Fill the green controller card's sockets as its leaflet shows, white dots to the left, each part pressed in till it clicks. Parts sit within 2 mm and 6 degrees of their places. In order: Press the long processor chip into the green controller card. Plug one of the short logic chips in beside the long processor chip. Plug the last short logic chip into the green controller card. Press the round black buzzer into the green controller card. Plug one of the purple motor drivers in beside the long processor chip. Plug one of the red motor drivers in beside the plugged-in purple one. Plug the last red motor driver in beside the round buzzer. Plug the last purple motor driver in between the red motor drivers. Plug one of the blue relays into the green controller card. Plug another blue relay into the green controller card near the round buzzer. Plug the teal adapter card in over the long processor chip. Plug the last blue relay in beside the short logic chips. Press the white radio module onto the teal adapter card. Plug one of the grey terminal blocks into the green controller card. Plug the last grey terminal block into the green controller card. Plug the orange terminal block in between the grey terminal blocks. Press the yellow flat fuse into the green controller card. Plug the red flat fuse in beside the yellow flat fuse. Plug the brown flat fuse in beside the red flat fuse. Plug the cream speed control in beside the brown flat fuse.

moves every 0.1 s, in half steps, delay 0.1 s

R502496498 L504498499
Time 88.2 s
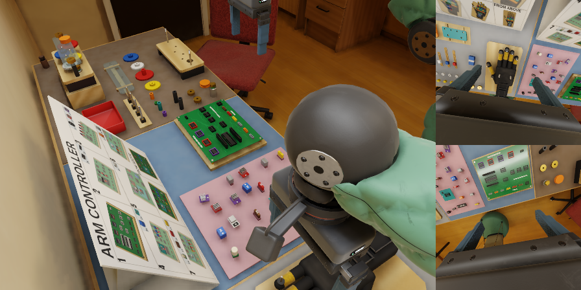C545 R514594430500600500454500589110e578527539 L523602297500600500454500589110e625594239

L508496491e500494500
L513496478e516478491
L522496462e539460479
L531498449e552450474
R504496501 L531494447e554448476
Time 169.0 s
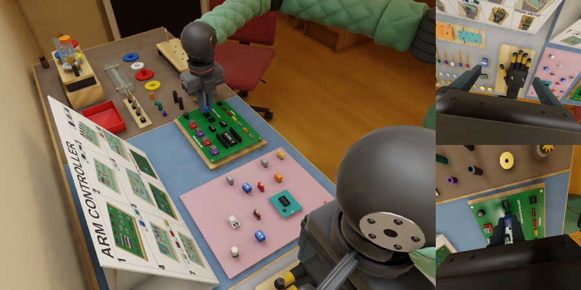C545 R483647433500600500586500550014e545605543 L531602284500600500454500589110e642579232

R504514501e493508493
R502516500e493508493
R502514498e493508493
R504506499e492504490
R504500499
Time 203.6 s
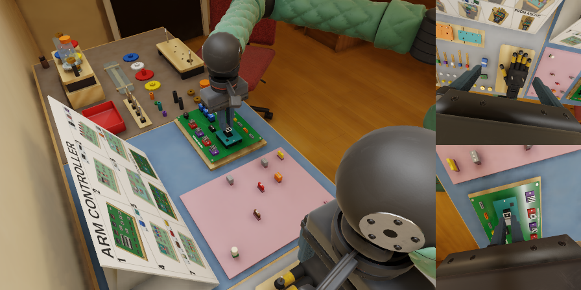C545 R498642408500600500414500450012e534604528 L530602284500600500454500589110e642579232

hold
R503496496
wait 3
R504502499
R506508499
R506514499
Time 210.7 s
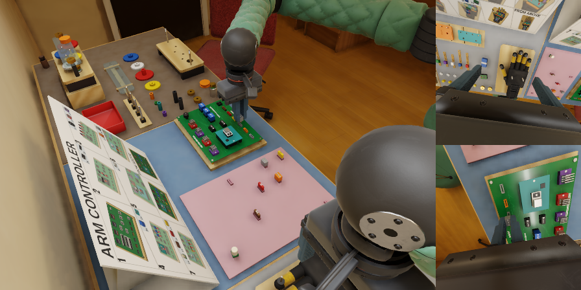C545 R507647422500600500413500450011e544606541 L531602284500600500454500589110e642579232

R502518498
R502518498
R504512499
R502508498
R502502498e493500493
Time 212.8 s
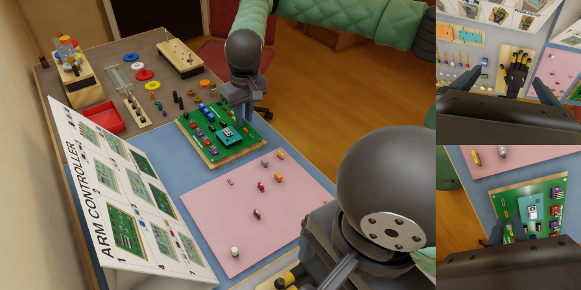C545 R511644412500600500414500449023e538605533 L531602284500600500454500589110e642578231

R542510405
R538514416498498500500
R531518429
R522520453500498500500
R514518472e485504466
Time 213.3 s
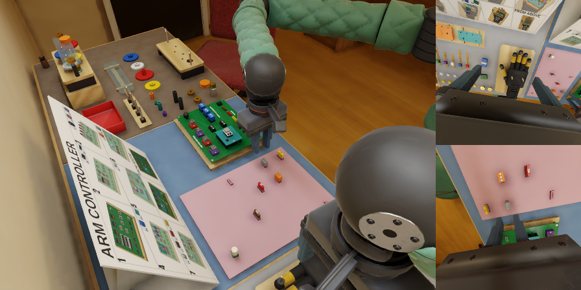C545 R520648388500600500415500448023e526606512 L530602284500600500454500589110e642578232

R509510487e491504482
hold
hold
hold
R500504500500506500500
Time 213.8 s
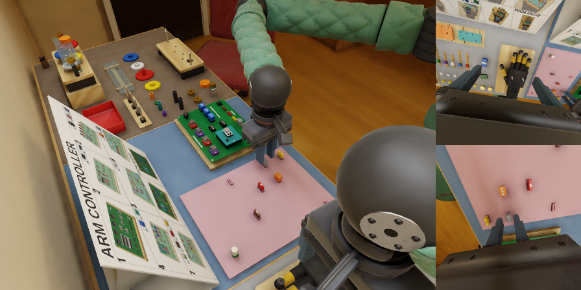C545 R521650386500600500415500447023e525606511 L531602284500600500454500589110e642578232

R500512500500512500500
R502516500500510502500
R502514500
R502508500
R502502498
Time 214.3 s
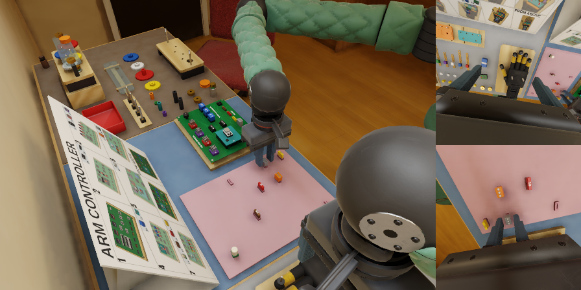C545 R521654386500600500412500452023e525608511 L531602284500600500454500589110e642578232

hold
R502498498500500500484
hold
hold
hold
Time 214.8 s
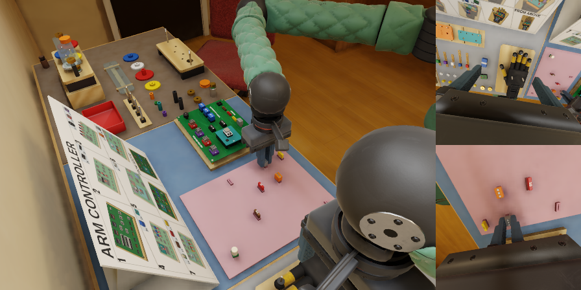C545 R521654386500600500412500452011e525608511 L531602284500600500454500589110e642578232

R502494500
R502482500
R502468502
R496458518
R490456539
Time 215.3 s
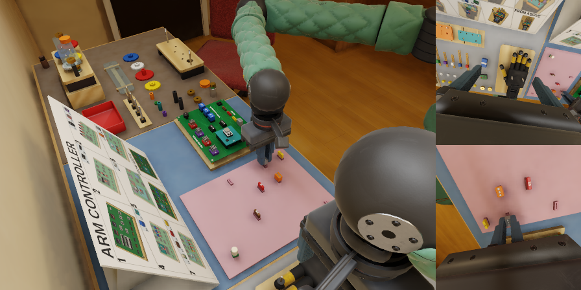C545 R521651386500600500412500452011e525608511 L530602284500600500454500589110e642578232

R485470562500498500500
R478478575e532496562
R479488573500496500500e533494558
R483494564
R489500545502498500500
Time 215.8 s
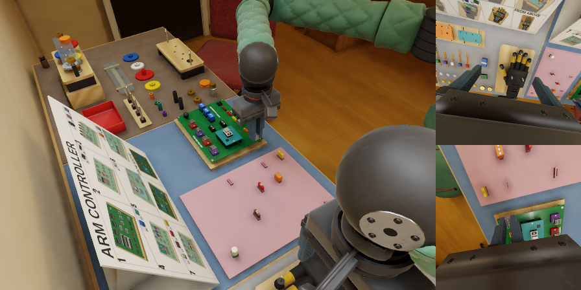C545 R516646403500600499413499450011e533605525 L531602284500600500454500589110e642578232

R494506527
R498504512
R501500504
hold
hold
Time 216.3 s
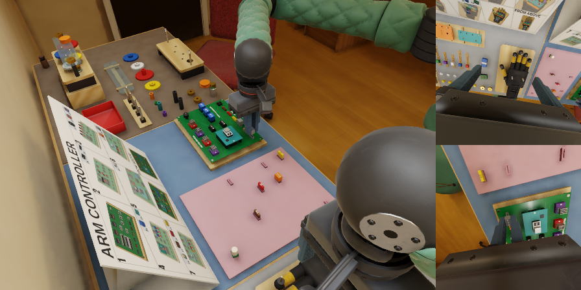C545 R514647408500600500413500450011e537605531 L530602284500600500454500589110e642578232

R502500498500498500500
R504506499
R504514499
R502516500
R502516500
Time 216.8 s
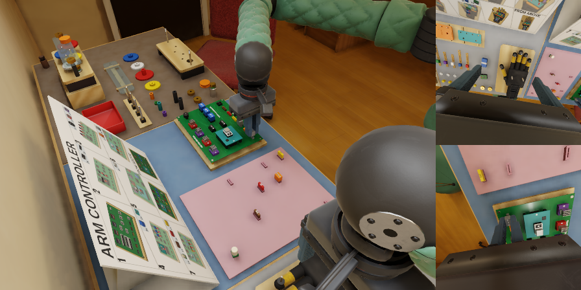C545 R515650408500600500414500449011e537606531 L530602284500600500454500589110e642578232

R502514500
R502508500
R502502500
hold
hold
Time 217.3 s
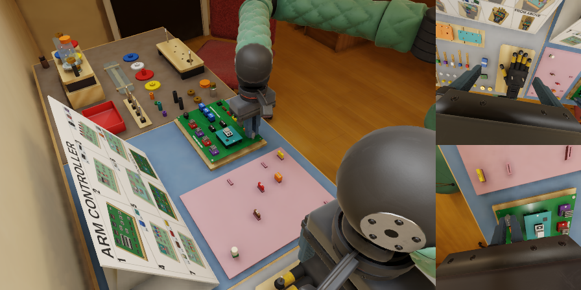C545 R515650408500600500414500449011e537607532 L530602284500600500454500589110e641578232

hold
R502502500500500500515
R502502500500500500509
hold
hold
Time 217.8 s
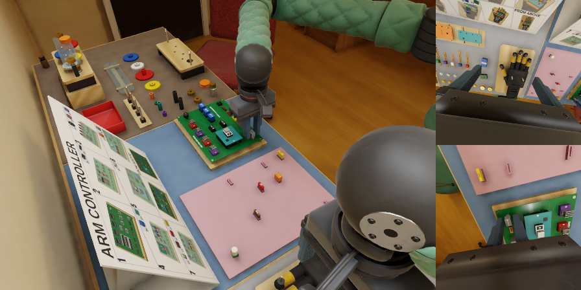C545 R514651408500600500414500449024e537607532 L530602284500600500454500589110e642578232

hold
R504494499
R504492499
R502482498
R503468495
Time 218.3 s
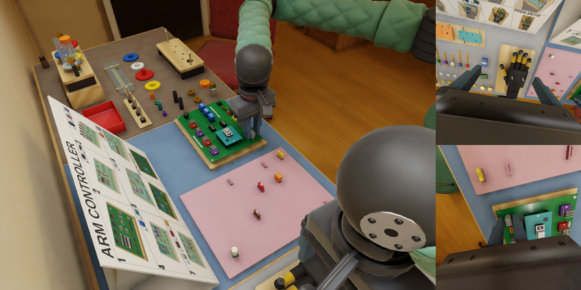C545 R515650408500600500414500449020e537607532 L531602284500600500454500589110e642578232

R511464476
R520468453500500500503
R531480427e456492426
R539492410e451494412
R543504403e450498404
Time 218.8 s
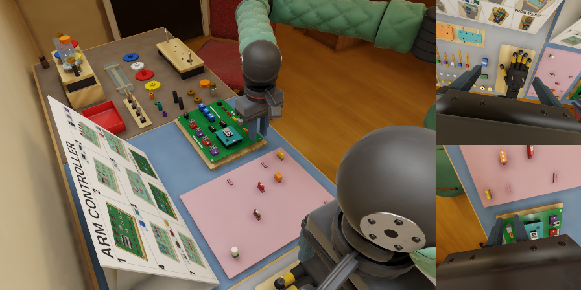C545 R520644395500600500414500449023e529604519 L531602284500600500454500589110e642578231

R540512404500502500500e454504398
R536516416
R531520429
R522522453
R516518471
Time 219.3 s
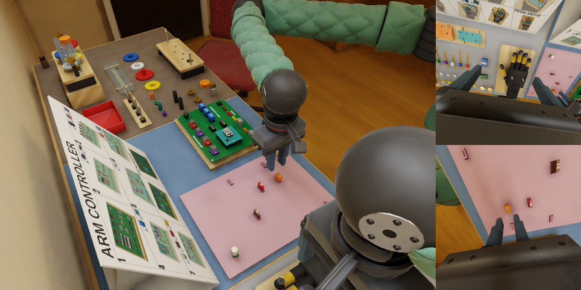C545 R528649375500600500413500450023e521605499 L530602284500600500454500589110e642578232

R509510487
hold
hold
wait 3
R502498502
hold
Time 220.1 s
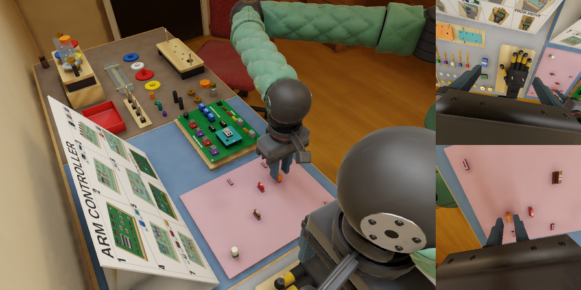C545 R529650373500600500413500450023e520606498 L531602284500600500454500589110e642578231

hold
hold
R500504498
R500510498500502500500
R500514500
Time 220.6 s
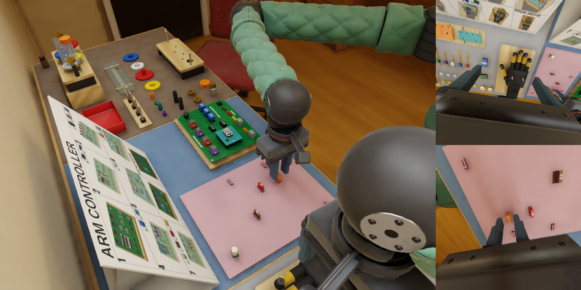C545 R529652373500600500413500450023e520607498 L531602284500600500454500589110e642578231

R502514500
R502510500
hold
hold
R502496500500500500483
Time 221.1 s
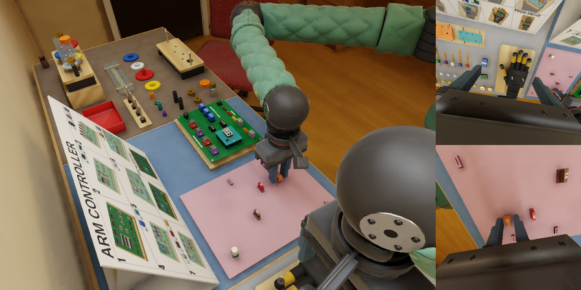C545 R528654373500600500413500451023e520608498 L531602284500600500454500589110e642578232

hold
hold
hold
R502496498
R502482498
R502468502
